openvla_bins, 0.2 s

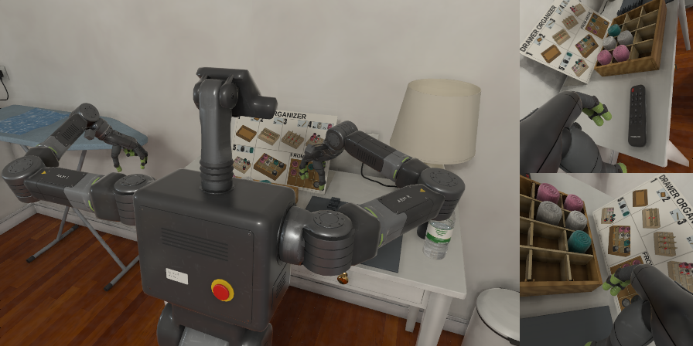R 176 26 1187, 4 88 48, -50 -40 77, 75, tips 15 2 125, 24 91 126, 6 92 126, -10 40 66, -21 39 60. L -454 -23 1261, 4 87 48, -95 18 -24, 61, tips 15 -9 125, 24 -85 126, 6 -85 126, -10 -40 66, -21 -39 60. Camera 738, -4 -88 -48

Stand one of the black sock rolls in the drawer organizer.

150 133 117 128 123 125 199 128 128 128 128 128 128 128 128 128 128 128 128 128 128 128 128 128 128 128 128 128 164 128 128 128 128 128 128 128 128 128 128 128 128 128 128 128
